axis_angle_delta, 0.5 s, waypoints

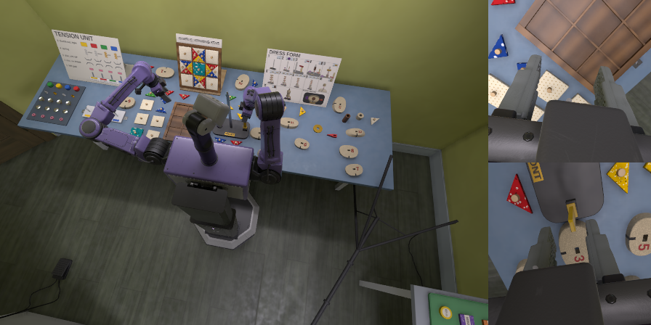R 428 -74 163, 1 18 -98, 100 -4 0, 34. L 440 356 243, 13 -22 -97, -86 -52 0, 58. Base. Camera -281 -205 1331, 35 7 -93, 18 -98 -1

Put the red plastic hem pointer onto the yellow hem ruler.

right position: 0.1 0.0 0.3; rotation: 0.30 0.95 0.02 0.3
left position: 0.0 0.0 0.0
base: 0.0 0.0 0.0
